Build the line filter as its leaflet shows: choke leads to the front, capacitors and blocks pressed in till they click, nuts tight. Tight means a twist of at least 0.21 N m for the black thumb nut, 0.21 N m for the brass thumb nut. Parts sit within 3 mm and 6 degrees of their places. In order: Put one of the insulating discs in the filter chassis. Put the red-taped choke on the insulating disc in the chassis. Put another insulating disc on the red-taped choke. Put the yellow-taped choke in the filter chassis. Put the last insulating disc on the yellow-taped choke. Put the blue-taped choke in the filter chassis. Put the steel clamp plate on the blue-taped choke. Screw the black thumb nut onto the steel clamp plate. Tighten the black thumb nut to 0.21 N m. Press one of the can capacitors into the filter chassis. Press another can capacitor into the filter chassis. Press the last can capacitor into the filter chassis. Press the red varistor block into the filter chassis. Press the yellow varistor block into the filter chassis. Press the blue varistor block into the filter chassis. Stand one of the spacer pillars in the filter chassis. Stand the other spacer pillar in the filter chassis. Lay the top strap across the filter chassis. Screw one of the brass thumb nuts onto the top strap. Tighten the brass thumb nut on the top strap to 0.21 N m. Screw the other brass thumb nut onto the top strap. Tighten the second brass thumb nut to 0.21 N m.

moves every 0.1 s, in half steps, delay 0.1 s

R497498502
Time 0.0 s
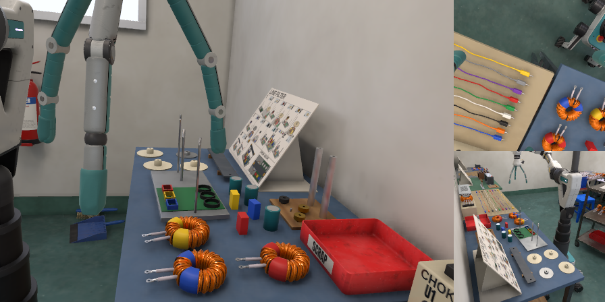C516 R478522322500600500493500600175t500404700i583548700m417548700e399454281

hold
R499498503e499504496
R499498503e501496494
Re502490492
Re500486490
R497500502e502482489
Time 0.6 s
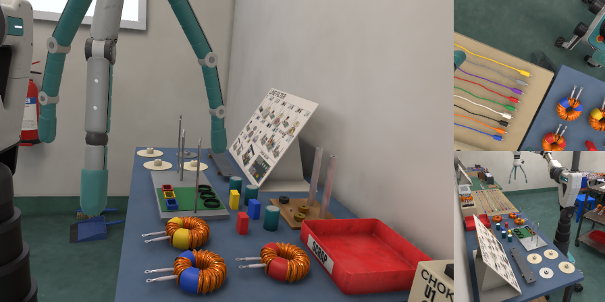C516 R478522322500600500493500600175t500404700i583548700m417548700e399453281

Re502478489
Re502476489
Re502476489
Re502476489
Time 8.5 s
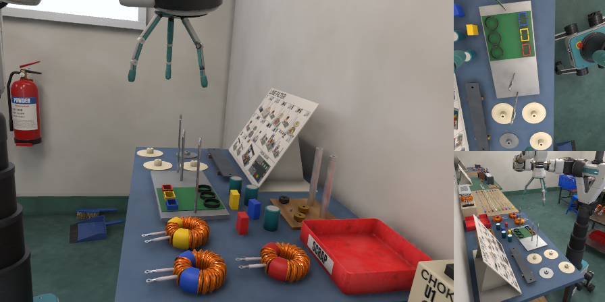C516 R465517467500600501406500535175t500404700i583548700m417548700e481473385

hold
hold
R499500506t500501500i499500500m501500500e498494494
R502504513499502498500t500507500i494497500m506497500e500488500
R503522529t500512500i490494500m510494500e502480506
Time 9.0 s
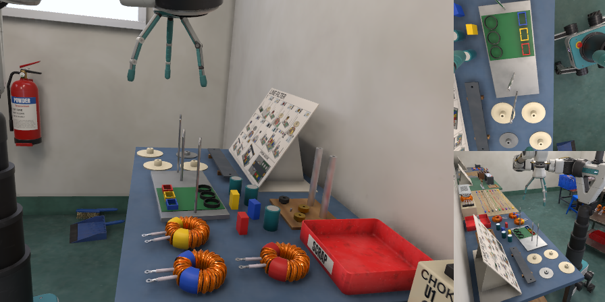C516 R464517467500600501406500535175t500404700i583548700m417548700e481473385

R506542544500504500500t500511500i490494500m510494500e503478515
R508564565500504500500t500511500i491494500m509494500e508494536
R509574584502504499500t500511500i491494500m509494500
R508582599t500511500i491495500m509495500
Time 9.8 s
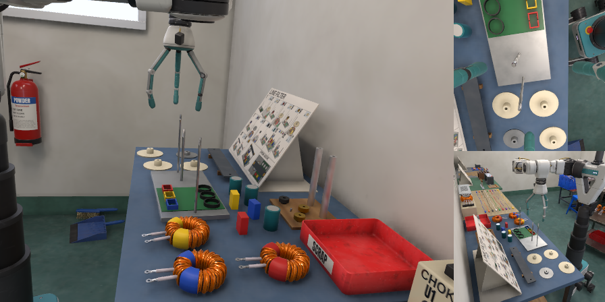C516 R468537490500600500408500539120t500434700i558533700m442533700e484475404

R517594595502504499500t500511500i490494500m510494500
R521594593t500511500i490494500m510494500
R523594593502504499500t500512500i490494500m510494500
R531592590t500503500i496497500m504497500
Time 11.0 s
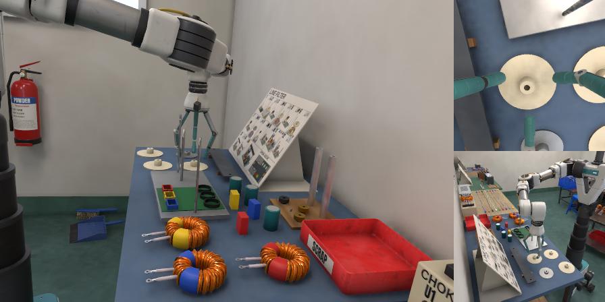C516 R480582525500600500410500544070t500458700i536521699m465521699e477496437

hold
hold
R499510503t500503500i498499500m502499500
R502524503t500508500i493496500m507496500
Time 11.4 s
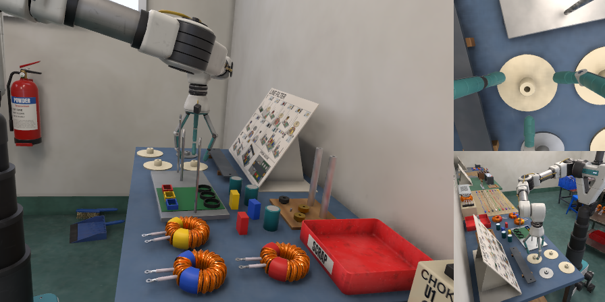C516 R480583525500600500410500543070t500458700i536521699m464521699e477497437

R502532503t500512500i490494500m510494500
R502530503t500512500i490494500m510494500
Rt500512500i490494500m510494500
R497508502t500512500i490494500m510494500
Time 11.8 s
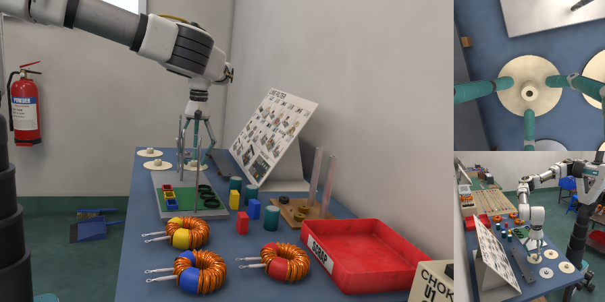C516 R480587526500600500410500543047t500470700i527515699m474515699e476499438

Rt500512500i490494500m510494500
Rt500510500i490494500m510494500
Rt500504499i495497499m505497499
R497496499t500508497i489494496m509495496
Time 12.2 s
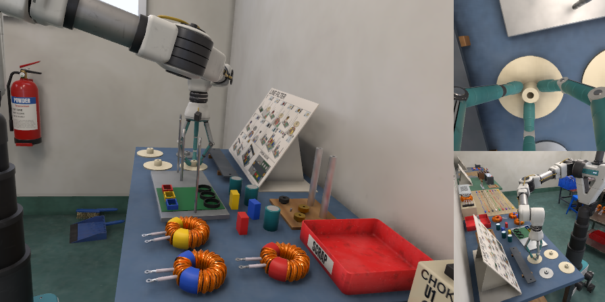C516 R480588526500600500410500543020t500484700i515509700m486508700e476500438

R501484497t500513495i484491493m515492493
R504466492t500513495i483490493
R515440483500502500500m515492494
R523422467500504500500i483489493e517456461
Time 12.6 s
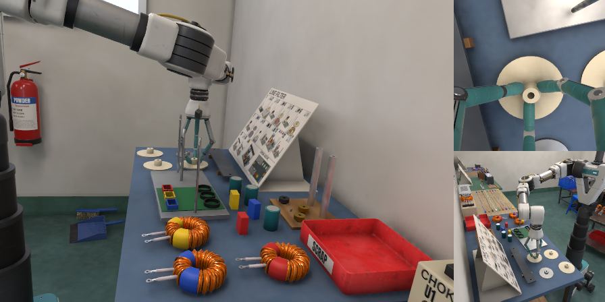C516 R481585525500600500410500544018t500486699i515509700m487507699e477499437

R533404450500506500500i483488492m516492494
R538392435500506500500i482488492
R534388423500506500500t500512496
R528388415500506500500m517492493
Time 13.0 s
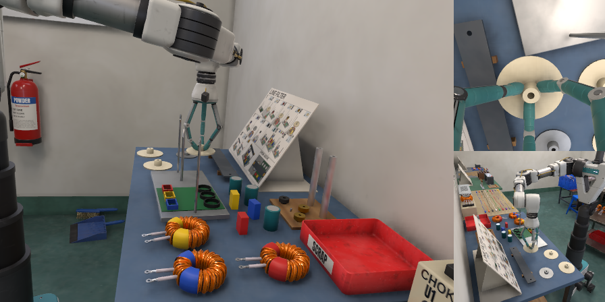C516 R487570517500600501411500546018t500486699i515509699m487507699e480491429

R516390411498506501500
R505396409
R490402409498504501500
R476414409497506499500
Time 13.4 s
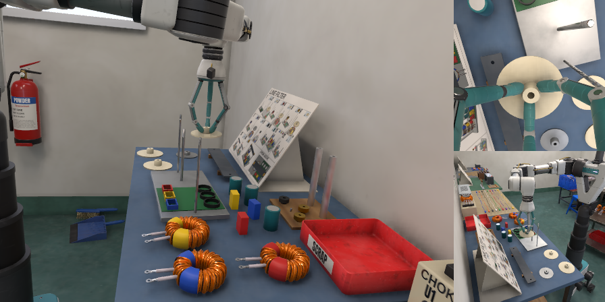C516 R490554504500600501413500549018t500486699i515508699m487507699e483482414

R451436412497512499500
R431456421498514501500
R424480436498516501500
R434496454498514501500
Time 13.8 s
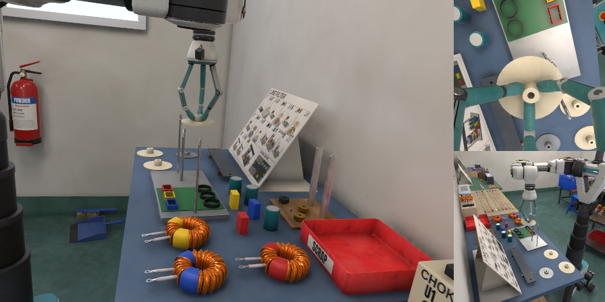C516 R482542487501600501416500554018t500486699i515508699m487507699e483477400

R455514473
R472524488
R486522497
hold
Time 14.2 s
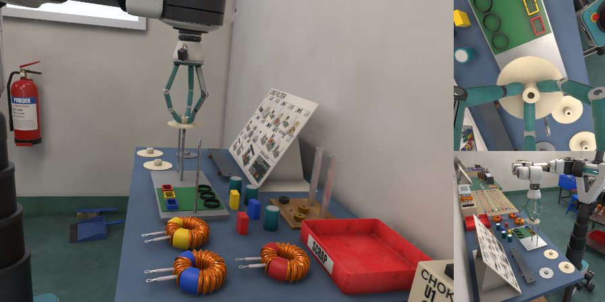C516 R475545483501600500419500558018t500486699i515508699m487507698e483478395

R496502501
hold
hold
R498498501499500503500
R501498502499500506500i481488491m516492494
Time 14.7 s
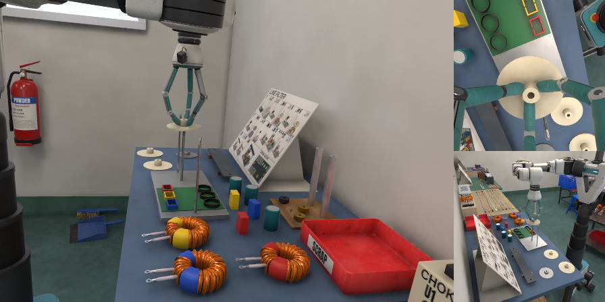C516 R475546483500600500419500558018t500486699i515508699m487507698e483479395

R503500501497500507500
R503502501
R500504500
R497506499
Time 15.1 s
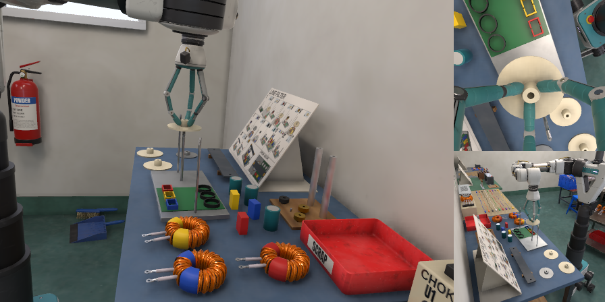C516 R475546483497600499419498558018t500486699i515508699m487507699e483480395

R497506499
R497506499
R497504499
hold
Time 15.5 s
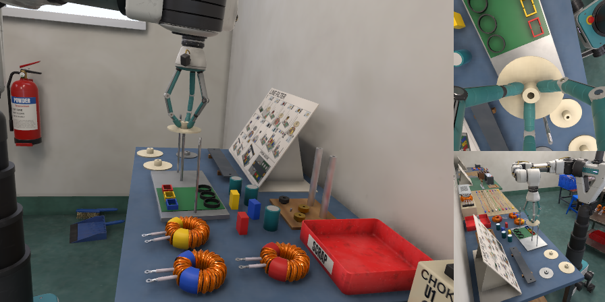C516 R475548482497600499419498558018t500486699i515508699m487507699e483480395

hold
hold
R498522501
R496548501
R496578501e497528495
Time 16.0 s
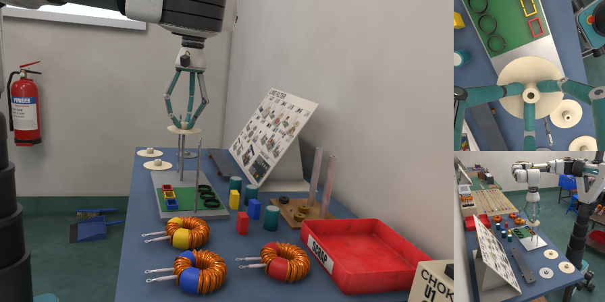C516 R475549482497600499419498558018t500486699i515508699m487507699e482481395

R493594500
R496610501
R496618501
R497614499
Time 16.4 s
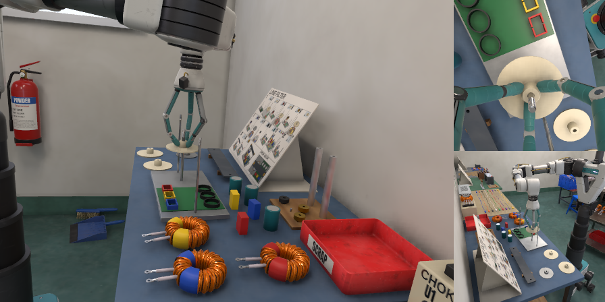C516 R475563482497600499419498558018t500486699i515508699m487507699e482487395

R496600501
R496576501
R496554501
R496530501i481487492m517493494
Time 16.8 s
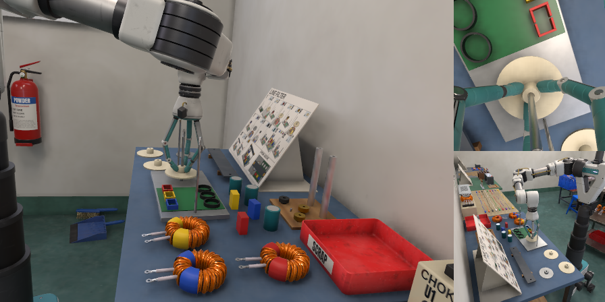C516 R475581482497600499419498558018t500486699i515508699m487507699e480495396

hold
hold
hold
hold
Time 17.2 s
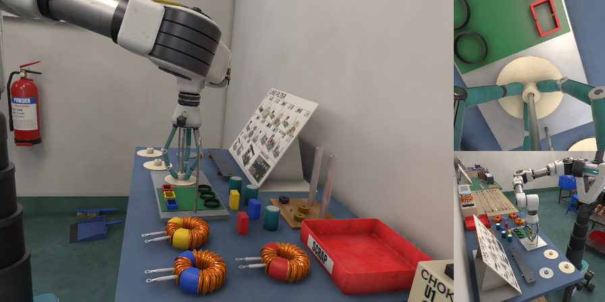C516 R475585482497600499419498558018t500486699i515508699m487507699e480497396

Rt500506498i490494496m509497497
R497498499t500501500i500500501m500500501
Rt500499500i501500500m499500500
R497496499t500499500i501501500m499501500
R504486495t500498499i502501499m499501499
R514474488500498500500t500498500i502501500m498501500
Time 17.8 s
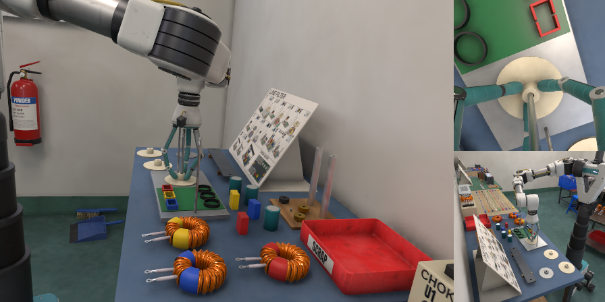C516 R475585482497600499419498558022t500484699i516509699m485508699e480497396

R534466469500494500500t500491500i507504500m493505500
R555466450500490500500t500491501m491506500
R576464430502486499500m494504500
R586462421502484499500t500497500
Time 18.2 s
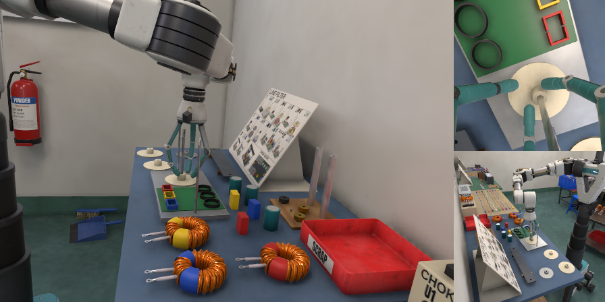C516 R480581478497600499417498556038t500475699i522512699m478513699e480494391

R589460411502478499500
R586462403501472497500t500499500e480464419
R582468394501464497500
R579476389501458497500
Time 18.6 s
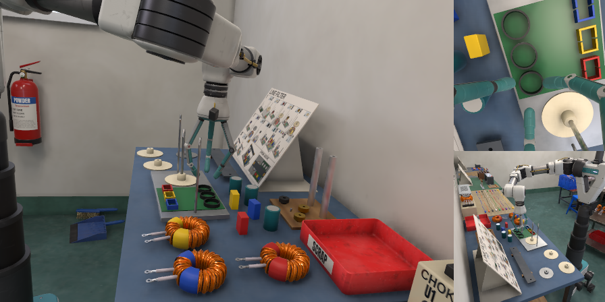C516 R494575464497600500411498546042t500473699i524513699m476514699e477489378

R574482383500450500500
R568486380500444500500
R563490376502440499500
R557492375502440499500
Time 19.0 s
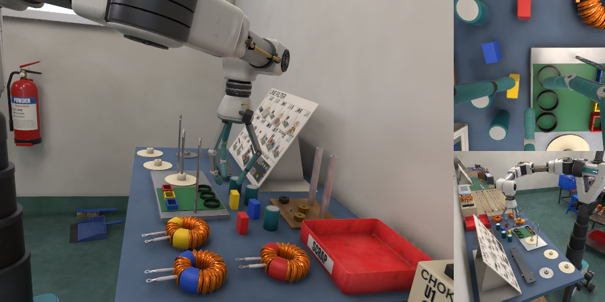C516 R508572445498600500402498521042t500472699i524513699m476514699e472485365

R555496372501438497500
R554498375501438497500
R553496376501438497500
R551492377501438497500
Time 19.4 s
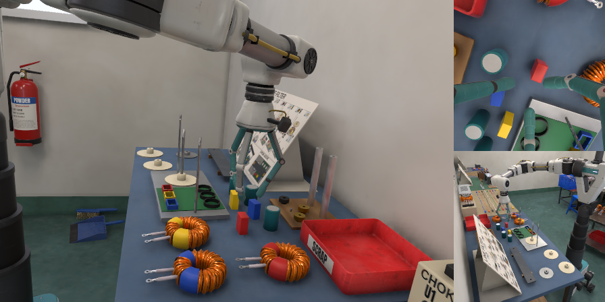C516 R517571424498600500401498486042t500472699i524513699m476514699e466483354

R551492374501438497500
R551494374501440497500
R550506383499454498500
R545518400499468498500e489496488
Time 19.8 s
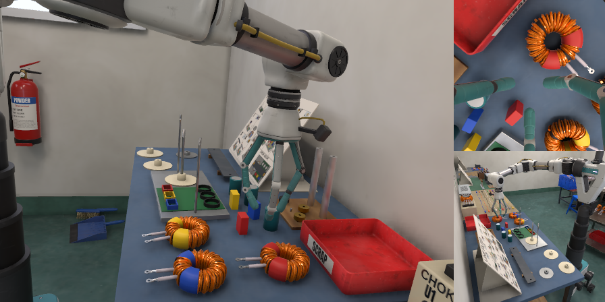C516 R525571405499600501410499456042t500472699i524513699m476514699e460481346

R533534431
R517542461
R506532484
R499516496
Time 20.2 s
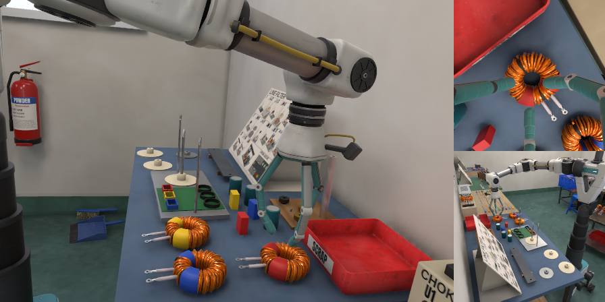C516 R533576389499600501419500441042t500472699i524513699m476514699e459481345

hold
hold
hold
R496500501t500494500i506504500m495503500
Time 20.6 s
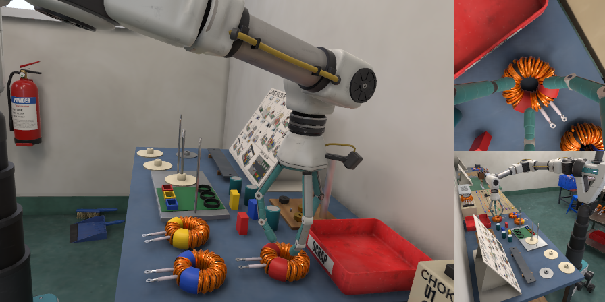C516 R534578388500600500419500441042t500472699i524513699m476514699e459482345

Rt500488500i511507500m490506500
Rt500484500i514508500m486508500
Rt500483500i515509500m485508500
Rt500483500i515509500m485508500
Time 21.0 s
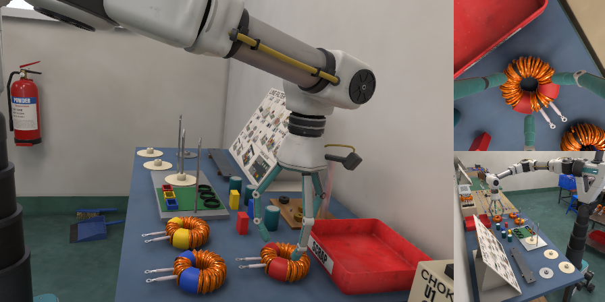C516 R533579388500600500419500441072t500457699i536521699m464521699e459482345

R497500502t500487500i512507500m488507500
R496512501
R494526502500498500500t500498500
R494538502
